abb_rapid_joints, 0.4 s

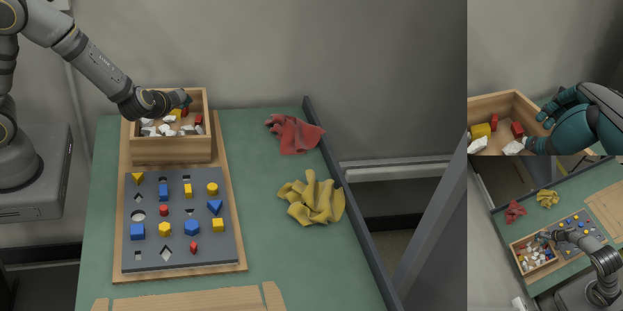R joints -12 14 -13 129 -79 -45 82, 459 148 160, 0 56 -83, 91 34 23, 21, tips 13 23 105, 18 56 105, 3 56 105. Torso joints 505. Base. Camera 421 -851 897, 15 72 -67, 99 -16 5
MoveAbsJ [-11.5,13.9,-12.8,129.4,-78.9,-44.7,81.7], vmax, fine, tool0;
g_MoveTo 20.6;
Set_thumb [12.8,22.5,104.6];
Set_index [17.6,55.7,104.9];
Set_middle [3.1,55.8,105.0];
Set_torso [504.8];
Set_base [0.0,0.0,0.0];

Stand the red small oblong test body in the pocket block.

MoveAbsJ [-19.9,11.7,-8.3,134.1,-46.0,-27.8,74.6], vmax, fine, tool0;
g_MoveTo 20.7;
Set_thumb [12.9,23.1,104.8];
Set_index [17.6,55.9,104.5];
